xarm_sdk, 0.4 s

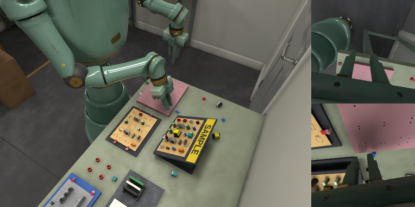R 420 -32 855, 41 -7 -91, -6 99 -10, 18. L 301 240 907, 0 0 -100, 100 0 0, 30. Base. Camera 650 -555 1585, -30 54 -79, 86 51 1
right.set_servo_cartesian([419.6, -32.5, 855.1, -173.7, 23.7, -174.1])
right.set_gripper_position(141)
left.set_servo_cartesian([300.9, 240.1, 907.2, 179.9, 0.1, 89.9])
left.set_gripper_position(232)
base.move(0.0, 0.0, 0.0)

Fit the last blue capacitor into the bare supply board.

right.set_servo_cartesian([434.8, -16.2, 852.0, -178.9, 31.8, -190.0])
right.set_gripper_position(142)
left.set_servo_cartesian([301.1, 240.2, 907.1, 179.9, 0.1, 89.9])
base.move(0.0, 0.1, 0.0)
